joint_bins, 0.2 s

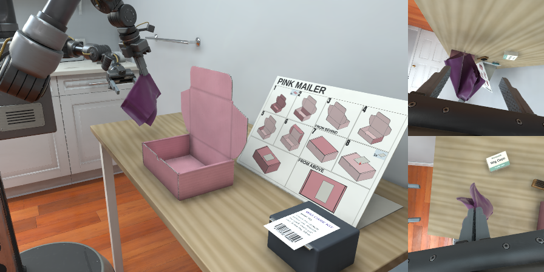R joints 149 9 -119 119 -45 20 3, 463 -45 250, 35 13 -93, 34 -94 0, 2. L joints 95 63 -98 126 -25 18 79, 456 150 150, 10 -88 -47, 99 12 0, 90. Torso joints 605. Base. Camera 69 -1195 425, 46 82 -34, 87 -49 0

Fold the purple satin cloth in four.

126 132 128 128 134 128 103 0 129 131 129 131 127 126 130 214 128 128 128 128
